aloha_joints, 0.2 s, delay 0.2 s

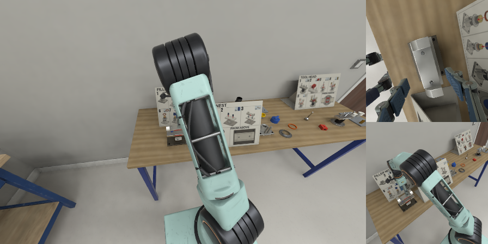R joints -23 33 -27 91 17 60 85, 558 32 186, -1 0 -100, 100 -8 -1, 79. Torso joints 435. Base. Head -12 43. Camera 2 118 696, 72 -15 -68, -20 -98 0
[-0.397, 0.584, -0.472, 1.583, 0.291, 1.051, 1.492, 0.58, 0.435, 0.000, 0.000, 0.000, -0.202, 0.751]

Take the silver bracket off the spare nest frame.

[-0.393, 0.595, -0.469, 1.576, 0.297, 1.039, 1.489, 0.58, 0.435, 0.000, 0.000, 0.000, -0.203, 0.750]
